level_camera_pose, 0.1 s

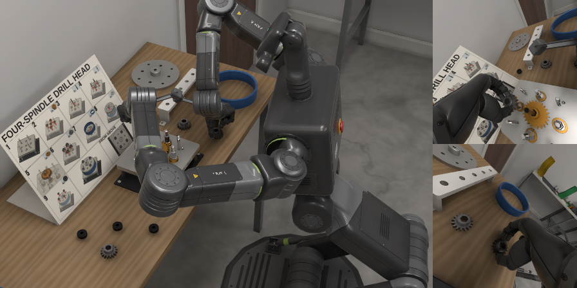R -6 1365 1520, 0 100 0, 37 0 93, 39, tips 15 20 124, 24 73 125, 6 74 125, -10 41 66, -21 39 59. L -221 1244 1390, 0 100 2, 38 2 -92, 18, tips 14 -29 124, 24 -63 125, 6 -62 126, -10 -42 56, -22 -42 51. Camera 1391, 0 68 73, 100 0 0
R499841630500600500537500593039t500500500i500500500m500500500r500500500l500500500 L445811597500600502538502408018t500500500i500500500m500500500r500500500l500500500

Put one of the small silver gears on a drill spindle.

L445812597500600502539502408003t501482495i498509497m500509497r499500501
